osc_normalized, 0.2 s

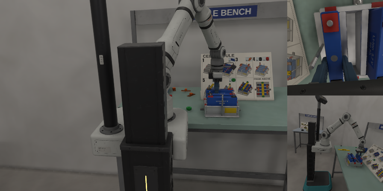R 522 -281 87, 0 0 -100, -100 0 0, 27. Base. Camera -898 -154 532, 93 20 -31, 19 -98 -6

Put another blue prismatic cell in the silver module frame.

[0.004, -0.002, 0.022, 0.000, 0.000, 0.000, 1.00, 0.000, 0.000, 0.000]
